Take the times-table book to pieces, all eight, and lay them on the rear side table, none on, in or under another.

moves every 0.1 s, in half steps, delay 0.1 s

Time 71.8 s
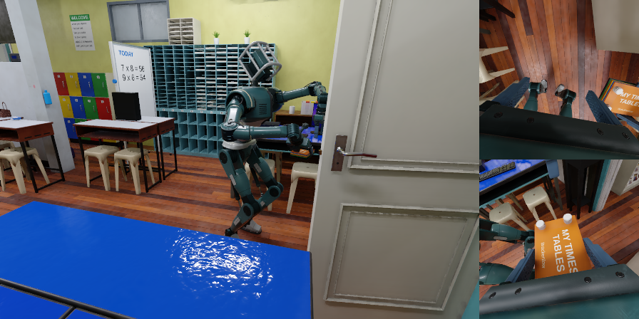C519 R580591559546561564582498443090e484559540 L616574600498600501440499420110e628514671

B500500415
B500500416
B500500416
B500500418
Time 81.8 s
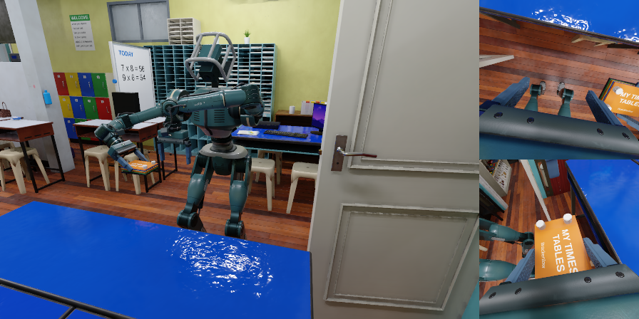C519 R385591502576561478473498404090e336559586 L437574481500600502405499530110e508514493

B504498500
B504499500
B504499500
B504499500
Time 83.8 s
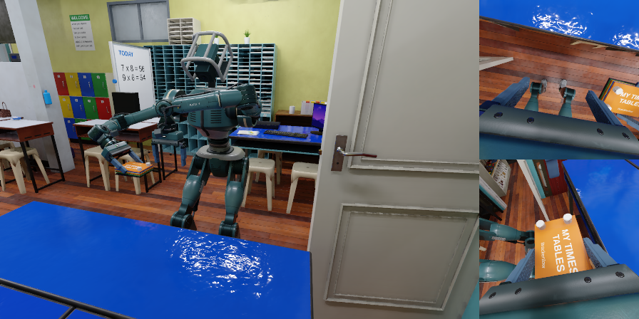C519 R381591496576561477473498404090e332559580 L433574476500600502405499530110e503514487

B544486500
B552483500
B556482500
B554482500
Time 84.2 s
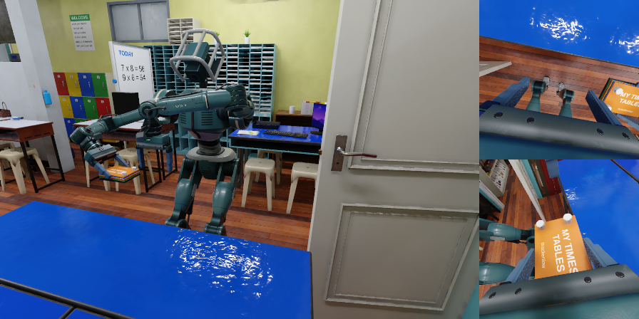C519 R370591481576561477473498404090e321559565 L421574460500600502405499530110e492514471

B550483500
B542486500
B532490500
B519494500
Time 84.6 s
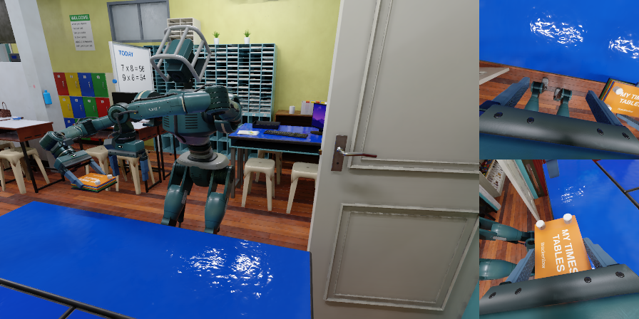C519 R356591461576561478473498404090e307559545 L407574440500600503405499530110e478514452

hold
hold
hold
hold
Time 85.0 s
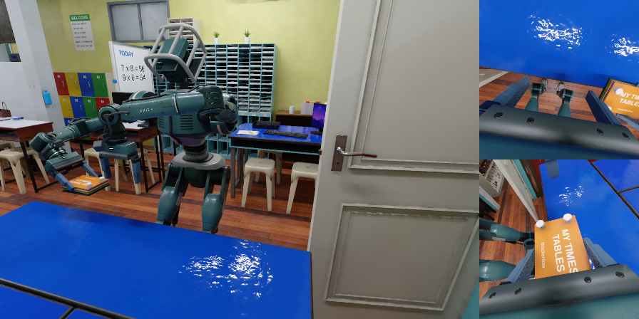C519 R353591457576561478473498404090e304559541 L404574436500600502405499530110e475514448

hold
hold
R507502495 L502504499500508500497
R515508489 L504510498500516500491
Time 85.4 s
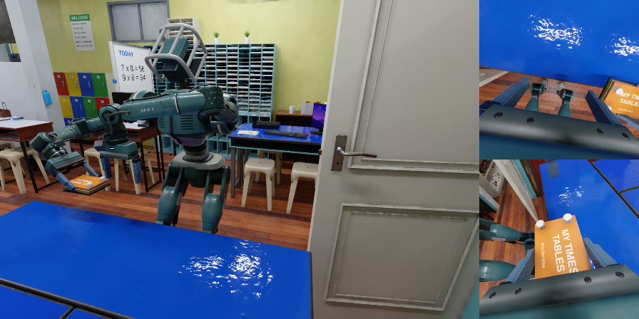C519 R353591457576561478473498404090e304559542 L405574436500600502405499530110e476514448

R523514484 L506514500500524500500
R528516479500498500500 L506516500500532500494
R532518478 L508520499500534500500
R532520478 L508520499500534500494
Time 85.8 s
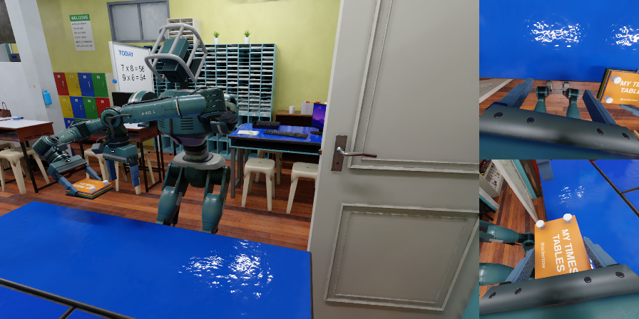C519 R358594454576561478474498403090e306562537 L406577436501600502411499547095e477516447

R530520479 L506520500500534500500
R530520479 L506520500500534500494
R532518478499498498500 L508518499500534500500e506506498
R532518478 L508518499500534500494
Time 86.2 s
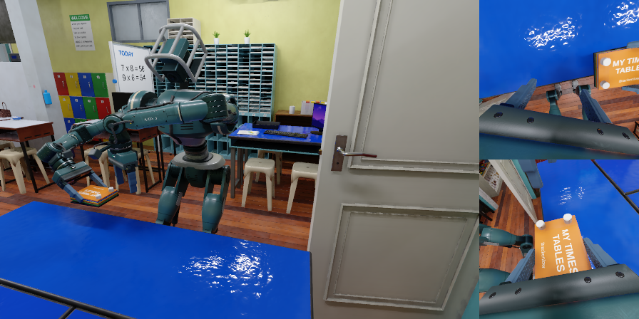C519 R365599449576561478474498403090e309565531 L407581435501600502427499568083e478520446

R532518478 L508520499500534500500
R532518478 L508522499500534500494
R531516480500498500500 L507520497500534500500
R529518481 L507520497500534500494
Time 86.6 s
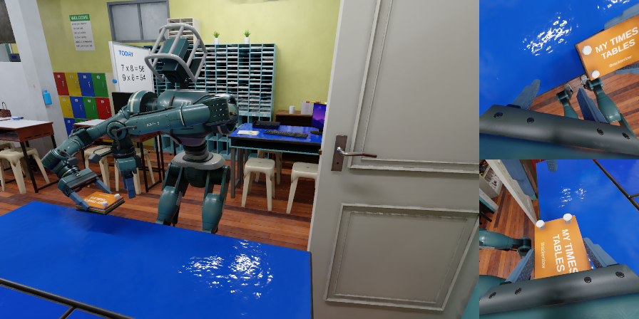C519 R372603444577561479475498403090e313568525 L409586434502600502447499585071e480522446

R530518479 L508520499500534500500
R529518477 L508518499500534500493
R530516479 L507518497500534500500e506506500
R530518479500498500500 L507518497500532500494e506504500
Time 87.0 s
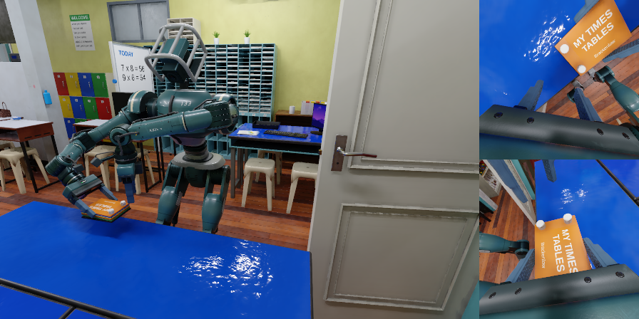C519 R379608439577561480476498403090e318571519 L411590432502600501472499596058e481525445

R530518479 L507518497500532500500
R531518480 L508520499500534500494
R526520485 L508520499500534500500
R522522486499498498500 L508520499500534500494
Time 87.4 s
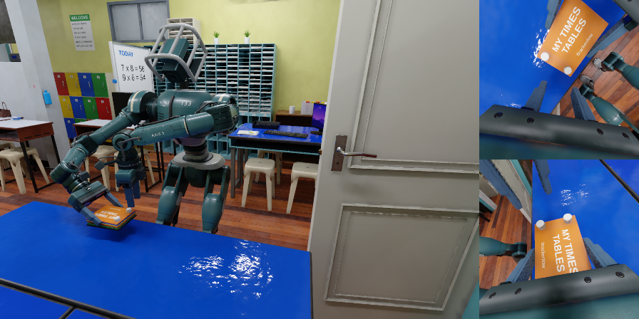C519 R386612434577561481477498403090e324573514 L412594431502600501498499600046e482527445

R518522492 L506520500498532501500
R516522496 L506522500498530501500
R514524496 L502530499500520500500
R514522496 L496536500500506500496e491516499
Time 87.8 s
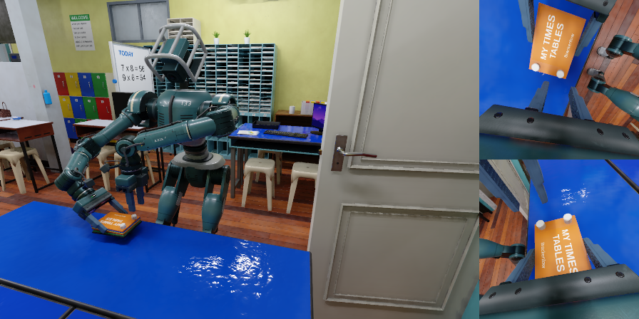C519 R390617432578560482478498402090e328576511 L413599431502600500523500597040e484531444

R512518497 L494532500e489510500
R508514499 L494522502
L498512501
hold
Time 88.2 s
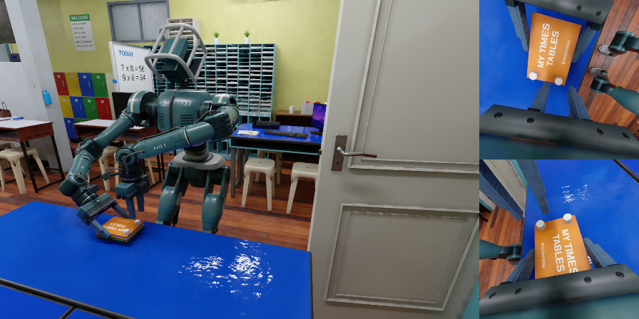C519 R393622431578560481478498402090e330578510 L412606431502600500526500597036e482534444

hold
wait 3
R501498502
hold
hold
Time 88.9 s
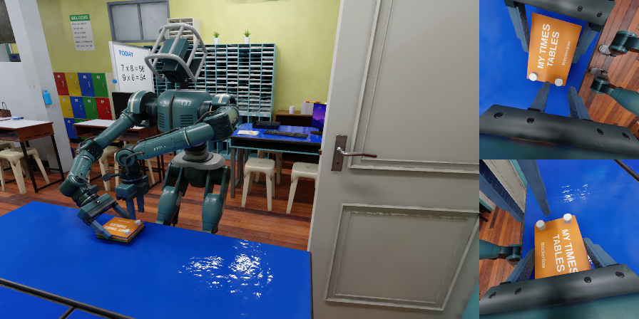C519 R393622431578560481478498402090e330578510 L412606431502600500526500597036e482534444

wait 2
R500500500
R500502500
R500504500
R500504500
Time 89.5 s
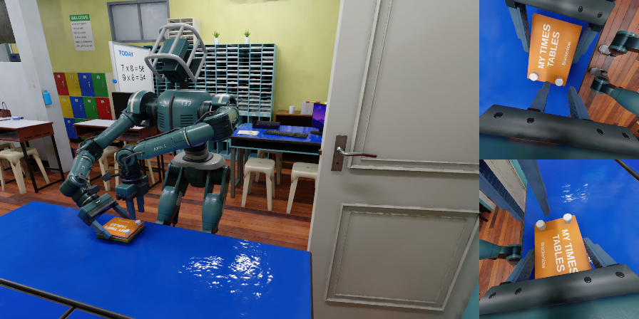C519 R393622431577560482478498402090e330578510 L412606431502600500526500597036e482534444

R502504499
R501504497498502501500
R499504498
R498504501500500500500
